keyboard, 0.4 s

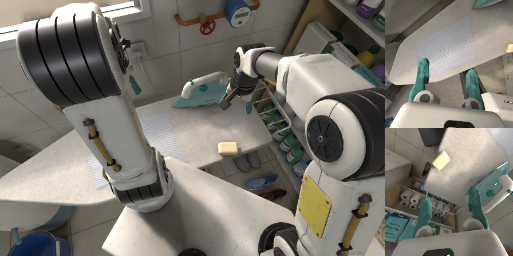R 139 543 373, 0 100 0, -91 0 42, 72. L -213 521 433, 0 100 0, 91 0 -42, 72. Camera 1682, 0 88 47, 100 0 0

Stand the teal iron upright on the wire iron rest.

R> a3 f3 w8 i1 q6 l1
